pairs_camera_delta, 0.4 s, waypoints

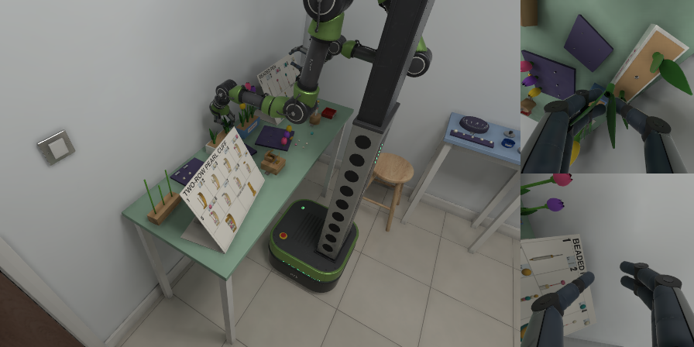R 165 -578 1497, -84 -24 48, -12 -78 -61, 36, tips 0 -27 145, 12 26 147, -12 26 147. L -163 -244 1473, 21 47 86, -98 5 21, 7, tips 0 13 145, 12 -15 147, -12 -8 145. Base. Camera 983, 3 -73 -68

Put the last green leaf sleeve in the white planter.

R: position x=-1 y=+0 z=+1 grip=-1 thumb thumb_x=+0 thumb_y=+0 thumb_z=+0 index index_x=+0 index_y=+0 index_z=+0 middle middle_x=+0 middle_y=+0 middle_z=+0 | L: position x=-46 y=+21 z=+35 rotation rx=+0.0 ry=+1.0 rz=+1.1 grip=-7 thumb thumb_x=+0 thumb_y=-4 thumb_z=-1 index index_x=+0 index_y=+8 index_z=-3 middle middle_x=+0 middle_y=+0 middle_z=+0 | base forward=+0 left=+0 turn_left=+0.0
